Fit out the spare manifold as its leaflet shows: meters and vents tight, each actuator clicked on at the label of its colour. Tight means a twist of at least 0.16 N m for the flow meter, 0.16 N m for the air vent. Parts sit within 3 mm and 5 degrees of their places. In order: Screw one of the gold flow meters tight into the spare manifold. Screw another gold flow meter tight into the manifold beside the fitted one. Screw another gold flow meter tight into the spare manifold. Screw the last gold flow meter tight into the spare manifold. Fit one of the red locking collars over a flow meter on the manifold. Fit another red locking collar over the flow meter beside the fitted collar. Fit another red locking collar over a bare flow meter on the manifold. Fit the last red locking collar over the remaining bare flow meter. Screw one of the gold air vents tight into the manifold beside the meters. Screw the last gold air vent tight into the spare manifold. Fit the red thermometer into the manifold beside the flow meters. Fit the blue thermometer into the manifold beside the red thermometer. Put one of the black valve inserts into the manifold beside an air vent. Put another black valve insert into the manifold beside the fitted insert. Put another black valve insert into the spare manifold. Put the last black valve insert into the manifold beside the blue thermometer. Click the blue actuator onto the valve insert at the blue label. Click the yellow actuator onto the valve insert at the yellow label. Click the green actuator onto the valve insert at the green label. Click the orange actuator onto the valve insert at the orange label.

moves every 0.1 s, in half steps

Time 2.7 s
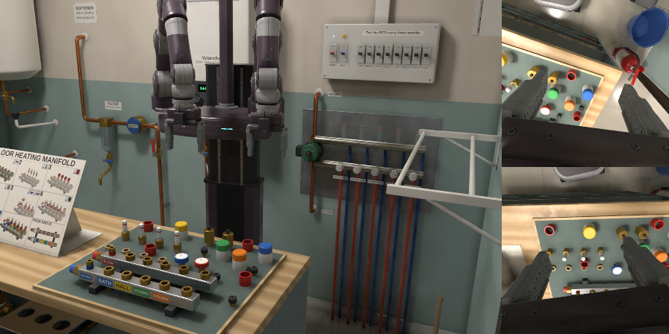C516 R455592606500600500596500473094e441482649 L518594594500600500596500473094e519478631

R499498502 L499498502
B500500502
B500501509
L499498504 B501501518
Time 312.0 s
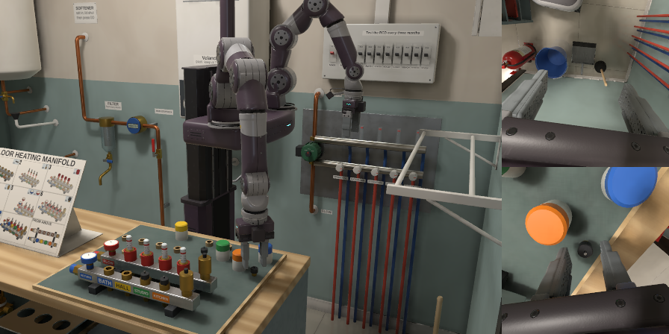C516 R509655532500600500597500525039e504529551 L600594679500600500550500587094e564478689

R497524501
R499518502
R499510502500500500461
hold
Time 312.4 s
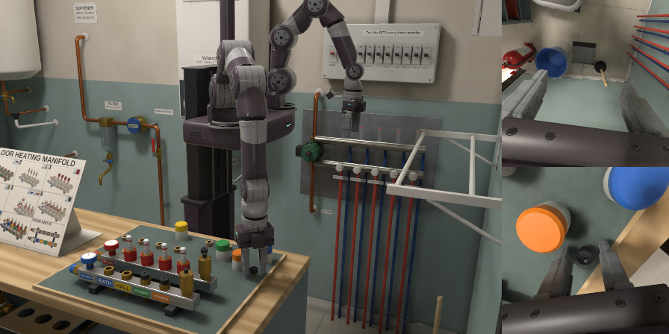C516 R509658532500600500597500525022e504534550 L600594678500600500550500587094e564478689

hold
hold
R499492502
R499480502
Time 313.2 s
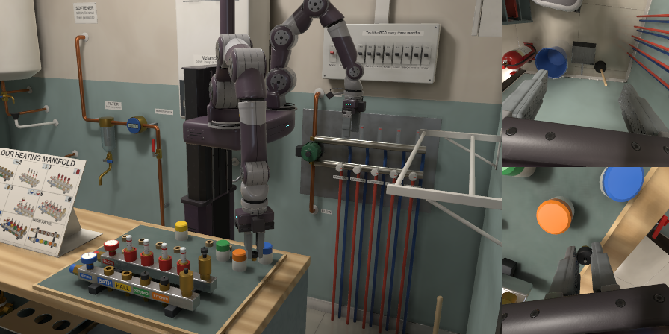C516 R508645532500600500597500525019e503523552 L600594678500600500550500587094e564478689

R470424493500508500500
R442430483502516501500
R414440472502524501500
R391450466500528500500
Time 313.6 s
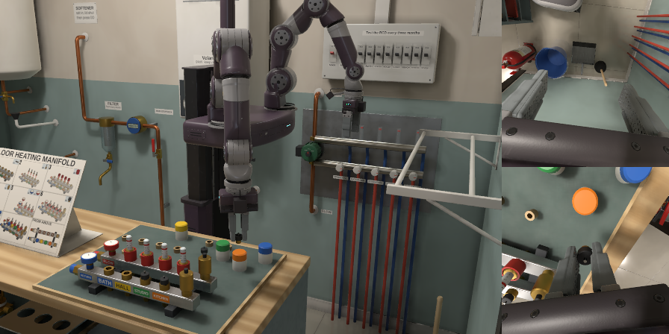C516 R495631527500600500599500513019e495511555 L600594679500600500550500587094e564478689

R377462463500532500500
R374472460501534503500
R375480458501534503500
R374486460499534502500
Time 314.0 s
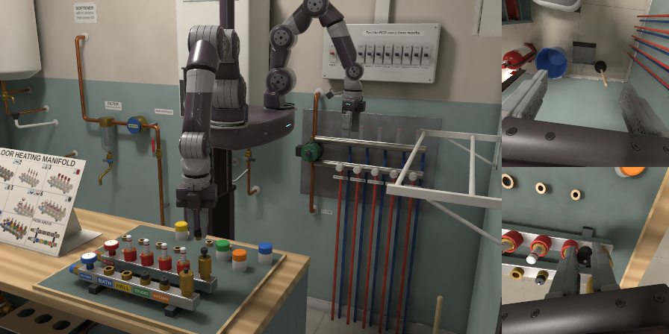C516 R470626519501600500599499490019e478509555 L600594679500600500550500587094e564478689

R374494461499534502500
R374502461499534502500
R375514462499534502500
R377528463499532502500
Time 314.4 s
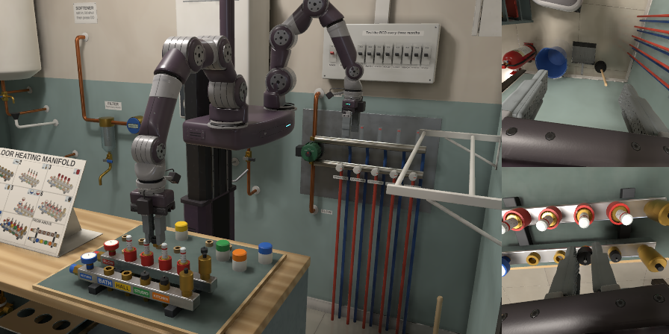C516 R444628511501600500594499466019e463516553 L600594679500600500550500587094e564478689

R394540469499528504500
R420550479499522504500
R451550488499514504500
R479540494
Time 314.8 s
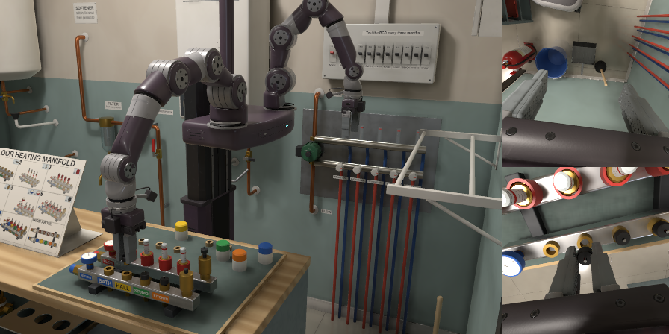C516 R430638506500600501589500454019e453530550 L600594678500600500550500587094e564478689

R494528498
R502516501
R502506501
R501502503
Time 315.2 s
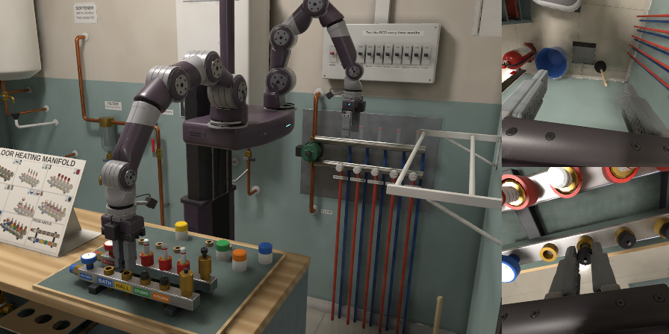C516 R430641506500600500589500454019e453534549 L600594679500600500550500587094e564478689

hold
hold
hold
R501504503
R501510503
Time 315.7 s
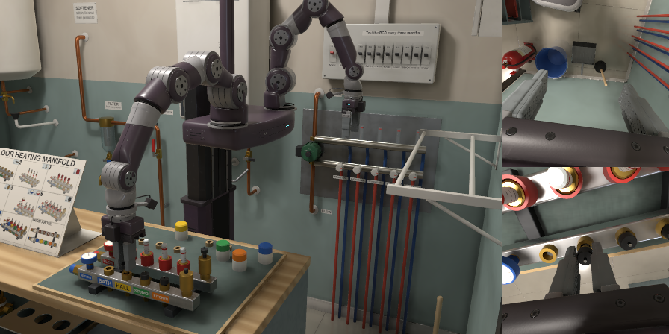C516 R430642506500600500589500454019e453534549 L600594679500600500550500587094e564478689

R499514502
R499514502
R501512503
R501508503
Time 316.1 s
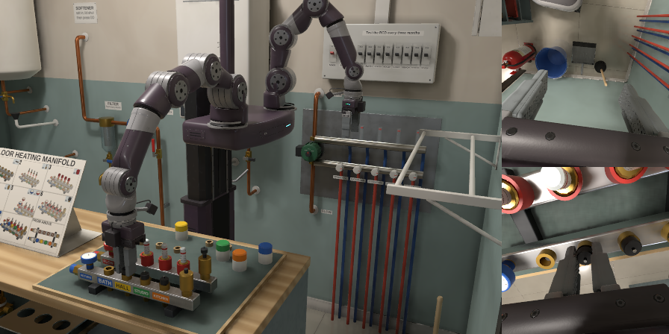C516 R430645506500600500589500454019e453537549 L600594678500600500550500587094e564478689

hold
hold
hold
R499500502500500500515
R499500502500500500514
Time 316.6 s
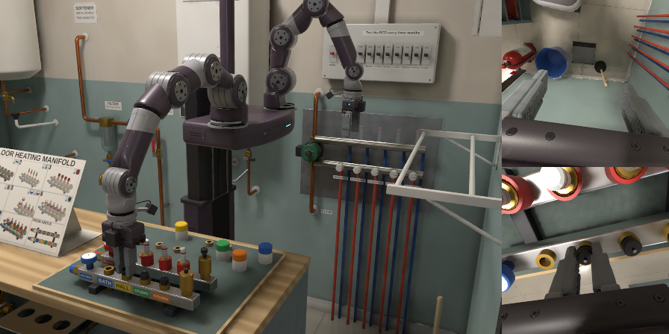C516 R430645506500600500589500454031e453538549 L600594679500600500550500587094e564478689

hold
hold
R503494503
R503484503
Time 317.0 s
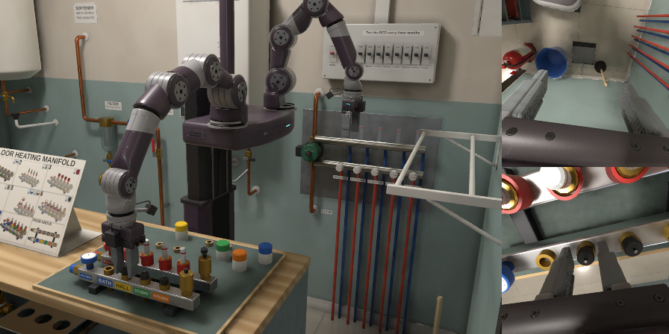C516 R430645506500600500589500454033e453538549 L600594679500600500550500587094e564478689

R501472503
R503452503
R509436510500494500504
R525434531500482500500
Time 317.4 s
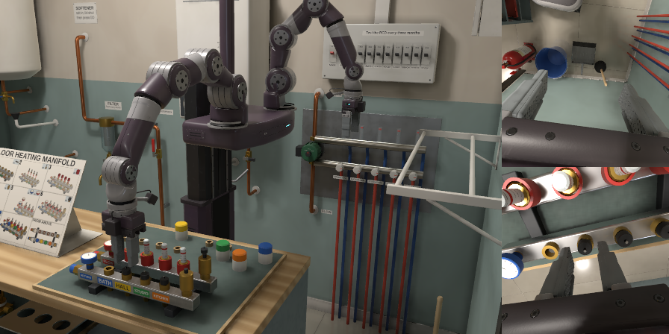C516 R431637507499600500589500455037e454529550 L600594678500600500550500587094e564478689

R541444556501470498500
R561458582501458498500
R574470600503448499500
R578488610502442501500
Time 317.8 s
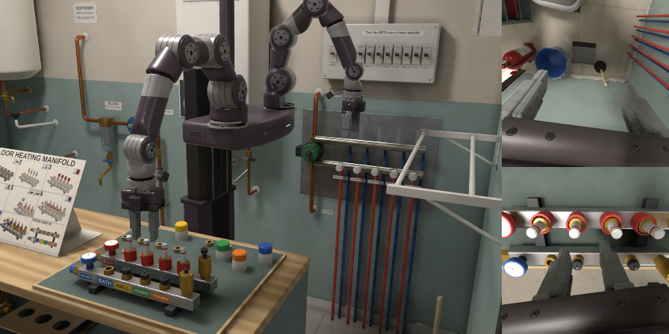C516 R442628522500600499598500482037e459513557 L600594679500600500550500587094e564478689

R580504613502442501503
R580520613503442499500
R579532608503442499500
R577546603501444498500e529518513 Le502500501
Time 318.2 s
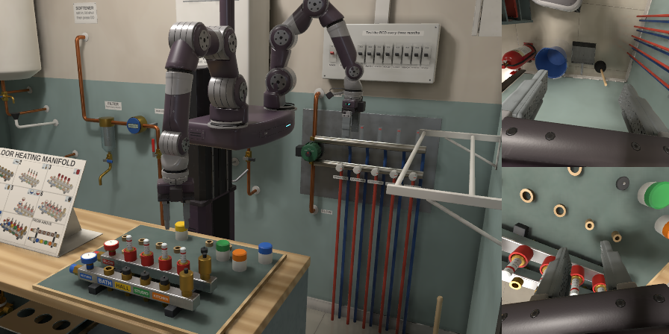C516 R458631544499600499597501523040e466507563 L600594679500600500550500587094e564478689

R573556596501450498500e526536495
R560566580503460499500e517554472
R544568559502472501500
R524558532500484500500
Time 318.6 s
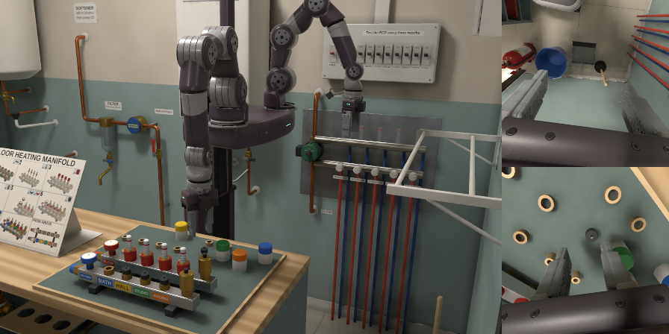C516 R471645561499600500586500551040e471518560 L600594679500600500550500587094e565478688

R508538512
R501522503
R499512502
hold
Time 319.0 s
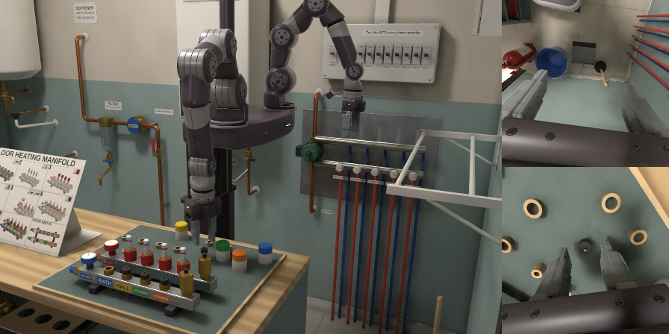C516 R472651562500600500585500553040e471524558 L600594679500600500550500587094e565478688

hold
hold
R502508501
R503518499
R501526498
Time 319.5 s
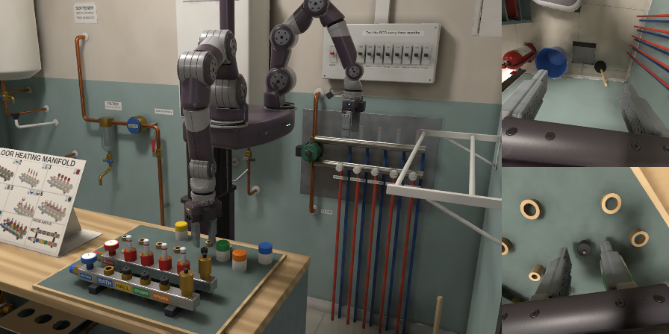C516 R472653562500600500585500553040e471526557 L600594679500600500550500587094e565478688

R501528498
R500524500
R500514500500498500460
R499506502
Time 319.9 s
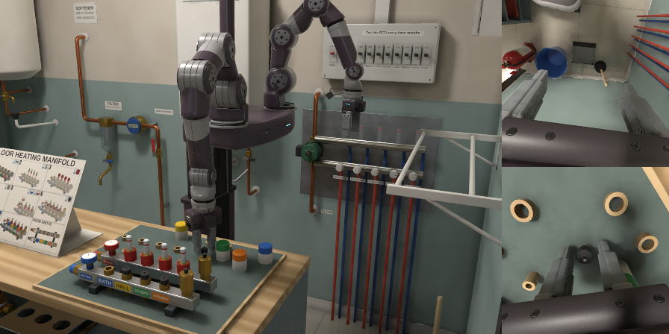C516 R472658561500600500584500554020e471531556 L600594679500600500550500587094e565478688

hold
hold
R501498503
R501488503
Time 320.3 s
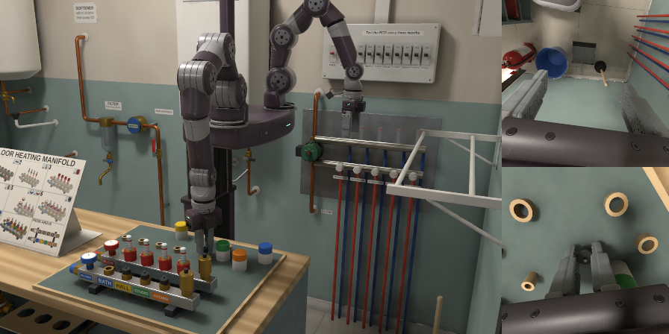C516 R472658561500600500584500554019e471531556 L600594679500600500550500587094e565478688

R498472499500502500500
R491448495500506500500
R480428486500512500500
R461416466500524500500
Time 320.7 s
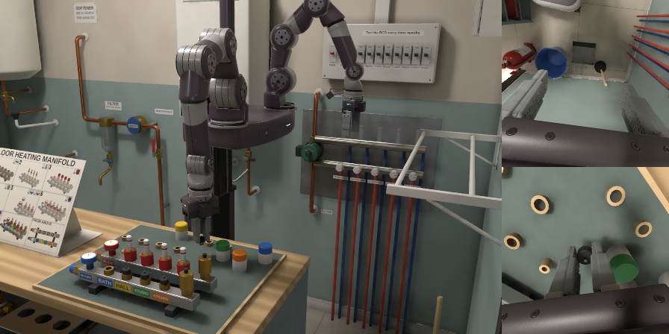C516 R470646559500600500587500548019e470521558 L600594679500600500550500587094e565478688

R440414448500536500500e467420513 Le492504504
R424426433501546498500e456434498 Le493504502
R415440426501552498500e458456499
R409452417500556500500e460478500
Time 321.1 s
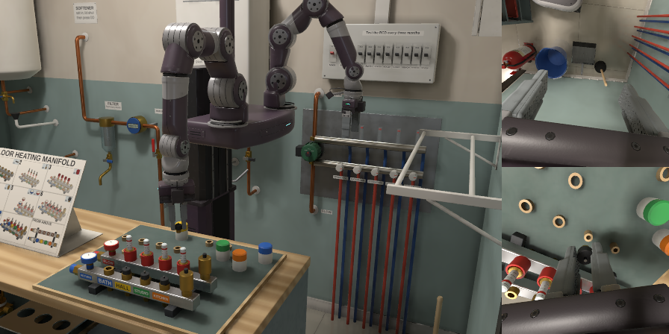C516 R454632545501600500599499517019e462508561 L600594679500600500550500587094e564478689

R404458415502558501500e465492498
R402462414501558503500
R401466416499558502500
R404480415497558501500
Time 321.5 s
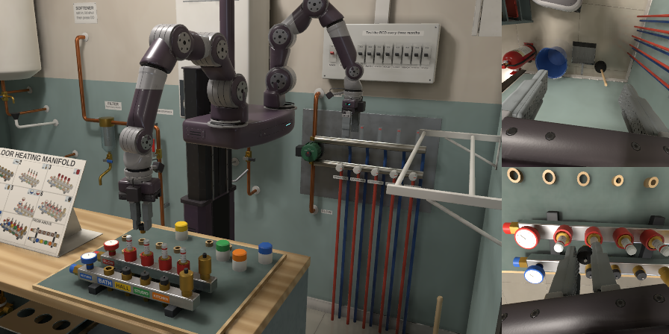C516 R433625526501600501597500475019e454508559 L600594679500600500550500587094e564478689

R407496416497558501500
R425518432499548502500
R445534447499536502500
R467552468497520501500
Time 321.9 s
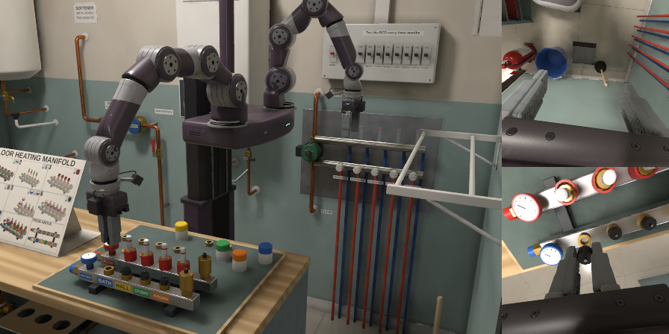C516 R419629513501600501584500446019e447522554 L600594678500600500550500587094e564478689

R485560488497508501500
R496554499
R499540502
R501524503497500501500
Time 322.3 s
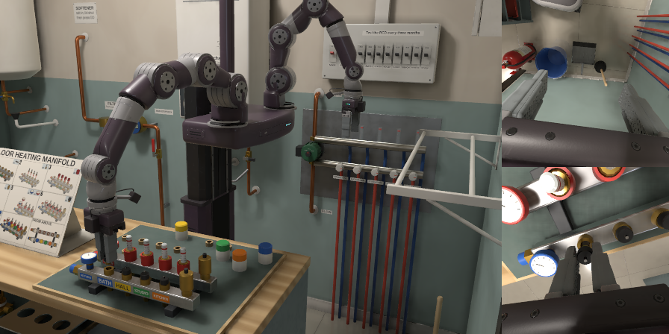C516 R417640512500600500583500444019e445532552 L600594679500600500550500587094e564478689

R501514503
hold
hold
hold
hold
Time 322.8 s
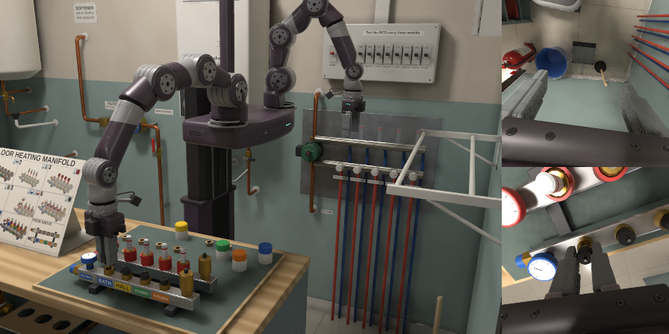C516 R417641512500600500583500444019e445534552 L600594679500600500550500587094e564478689

R502502501
R502508501
R500514500
R500516500
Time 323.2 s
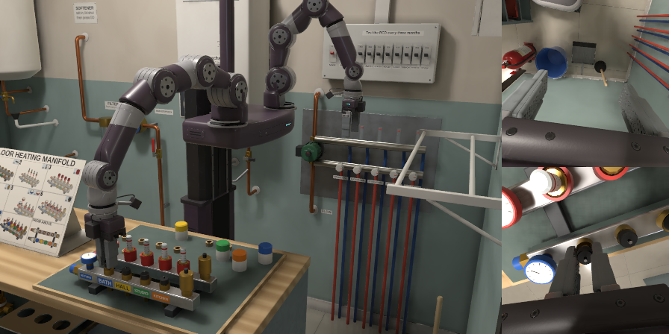C516 R417644512500600500583500444019e444535552 L600594679500600500550500587094e564478689

R499514502
R499508502
hold
hold
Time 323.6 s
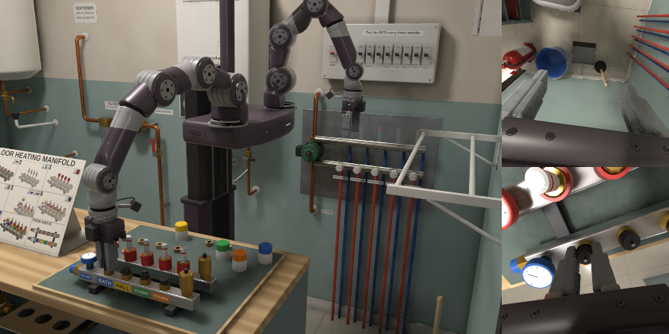C516 R417645512500600500583500444019e444537552 L600594679500600500550500587094e564478689

hold
R499502502500500500515
R499502502500500500514
hold
R501498503
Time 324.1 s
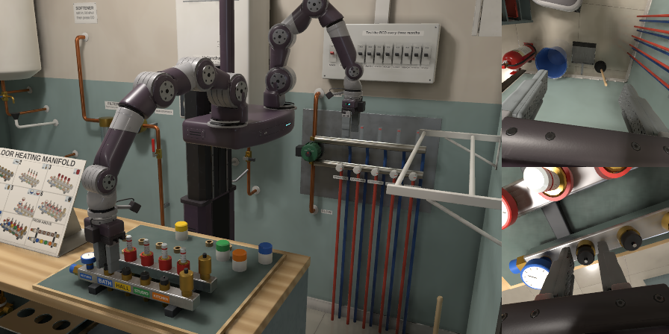C516 R417646512500600500583500444033e444538552 L600594678500600500550500587094e564478689

R503494503
R503486503
R501474503
R503460503
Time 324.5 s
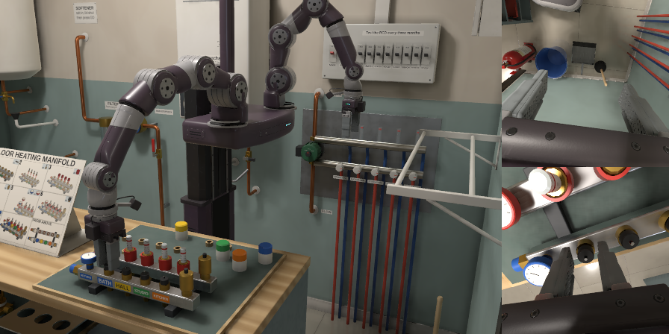C516 R417643512500600500583500444033e444535552 L600594679500600500550500587094e564478689

R509446505500498500506
R531444514500490500500
R557448524500484500500
R587458535502476501500
